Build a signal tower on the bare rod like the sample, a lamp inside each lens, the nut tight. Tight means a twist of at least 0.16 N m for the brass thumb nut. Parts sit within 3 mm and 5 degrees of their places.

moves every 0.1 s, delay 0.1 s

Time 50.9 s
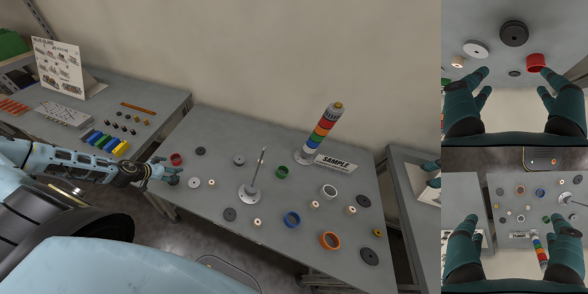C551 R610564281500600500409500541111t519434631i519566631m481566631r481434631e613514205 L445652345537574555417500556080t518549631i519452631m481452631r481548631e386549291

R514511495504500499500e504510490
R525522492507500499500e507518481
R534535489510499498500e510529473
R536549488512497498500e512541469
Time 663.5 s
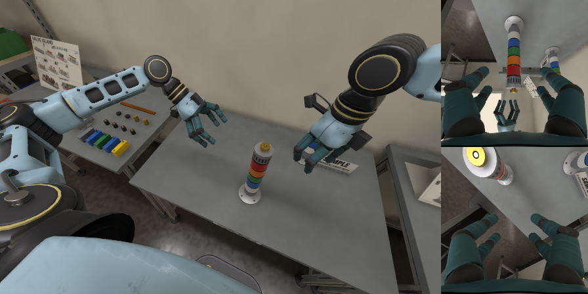C552 R558585305499600500587501550050t519467631i519533631m481533631r481467631e603518243 L493595339565571475537499593080t519548631i519452631m481452631r481548631e399563304

R536508485500476499500e521511479
R536508485500477500500e520511478
R535508485500477500500
R536508485499476500500
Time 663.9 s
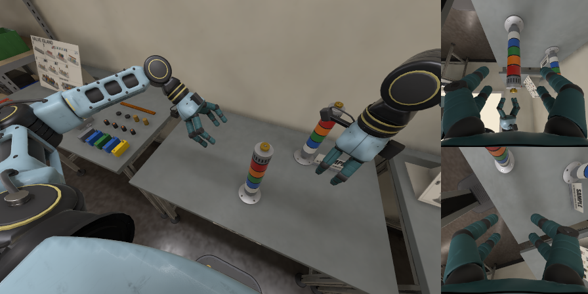C552 R568588301500600500572500569050t519467631i519533631m481533631r481467631e608521238 L493595339565571475537499593080t519548631i519452631m481452631r481548631e398563304

R535509486500476499500
R532508488500479499500
R527506490500482499500
R519504492499487500500
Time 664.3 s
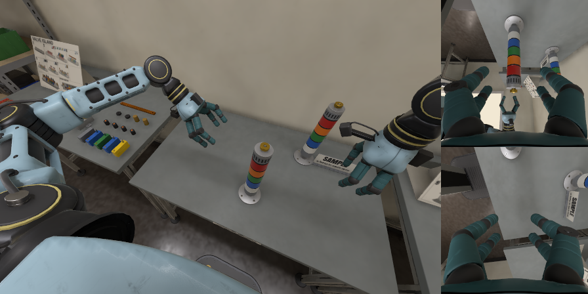C552 R581591297500600500549500587050t519467631i519533631m481533631r481467631e615527229 L493595339565571475537500593080t519548631i519452631m481452631r481548631e398563304

R512502494499491500500
hold
R503500498
hold
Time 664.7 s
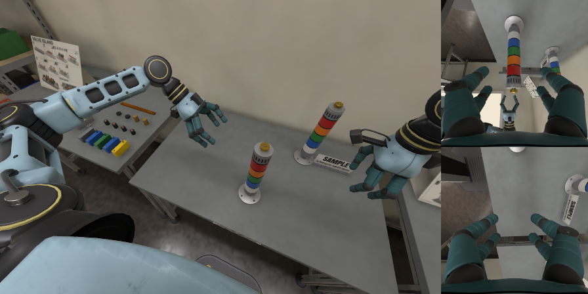C552 R584592296500600499542501591050t519467631i519533631m481533631r481467631e616529227 L493595339565572475537500593080t519548631i519452631m481452631r481548631e398563304

hold
hold
hold
hold
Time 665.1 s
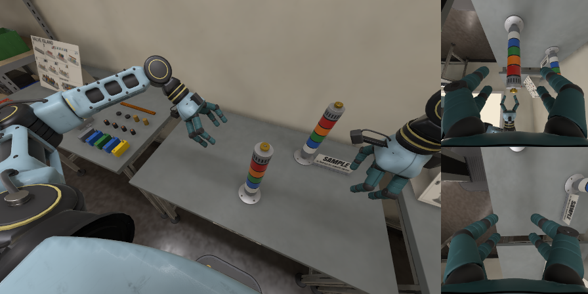C552 R584592296500600499542501591050t519467631i519533631m481533631r481467631e616529227 L493595339565572475537499593080t519548631i519452631m481452631r481548631e398563304

hold
hold
hold
hold
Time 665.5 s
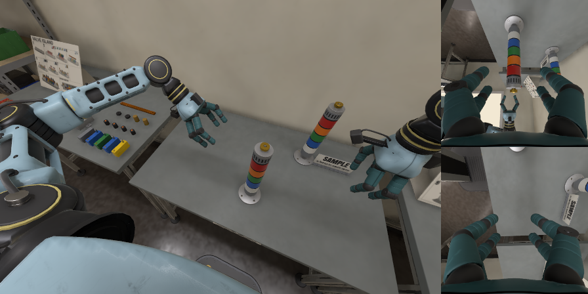C552 R584592296500600499542501591050t519467631i519533631m481533631r481467631e616529227 L493595339565572475537499593080t519548631i519452631m481452631r481548631e398563304

done
